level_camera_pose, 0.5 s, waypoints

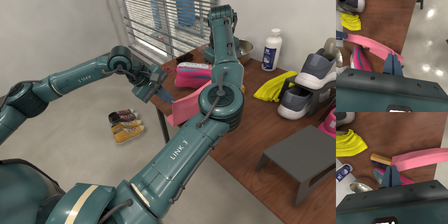R 134 403 632, 8 98 20, -84 17 -51, 4. L -61 412 523, 52 85 11, -71 50 -49, 2. Camera 579, -11 66 74, 99 16 0
R533601408508598520416517449004 L485603381552585511429550451002

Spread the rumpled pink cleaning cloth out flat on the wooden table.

R542620395501600504415503447006 L493622367562578506434556450000
